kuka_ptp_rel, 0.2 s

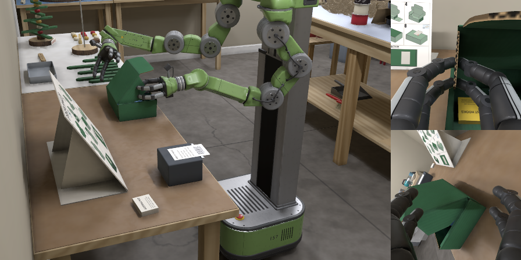R joints 23 27 56 20 113 -122 105, 667 -191 978, 30 89 -35, 50 -46 -74, 112, tips 19 -64 147, 18 63 147, -18 64 147, -18 -64 147. L joints -20 -41 63 88 -28 -35 134, 602 85 955, 100 -5 -7, -5 -100 1, 0, tips 19 6 145, 18 -6 145, -18 -7 145, -18 5 145. Torso joints 581. Base. Camera 1068 1708 1574, -36 -83 -42, -92 40 1

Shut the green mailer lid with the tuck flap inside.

R: PTP_REL {A1 -0.59, A2 9.58, A3 -11.75, A4 -4.60, A5 6.73, A6 -1.33, A7 -1.24}
L: PTP_REL {A1 -0.02, A2 -1.02, A3 1.93, A4 -0.95, A5 -0.10, A6 0.02, A7 0.08}
SET_torso({t1 -3.3})
